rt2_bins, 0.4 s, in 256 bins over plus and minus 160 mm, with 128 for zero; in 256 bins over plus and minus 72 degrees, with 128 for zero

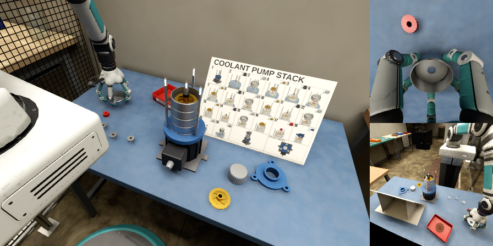R 564 330 28, 0 -1 -100, 86 51 0, 85, tips 0 -51 147, 49 -15 147, 29 41 146, -29 40 147, -47 -16 147. Base. Camera 34 -304 584, 66 33 -68, 48 -88 3

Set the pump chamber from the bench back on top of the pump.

0 128 128 162 128 128 128 142 128 128 128 128 128 128 128 128 128 128 128 128 128 128 128 128 128 128
